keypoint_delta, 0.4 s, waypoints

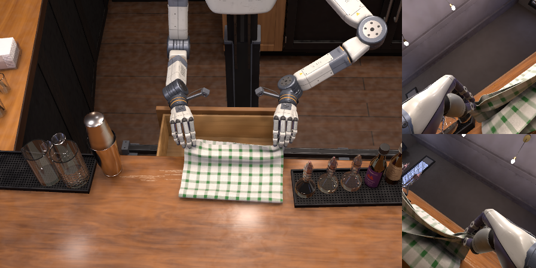R -123 1333 995, 16 57 -80, 11 -82 -56, 0, tips 16 35 125, 22 49 125, 5 50 126, -12 47 121, -28 49 109. L 154 1326 979, -18 57 -80, 13 82 56, 0, tips 14 -38 126, 20 -52 126, 2 -51 127, -13 -47 122, -27 -49 109. Base. Camera 2453, -5 79 61, 100 7 0

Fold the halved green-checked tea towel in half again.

R500526514500498499500498499t504536483i498483492m500490495r500500500l500501500 L501510506499498499499498499t505463482i500519491m503512493r500500500l500500500 B500500500
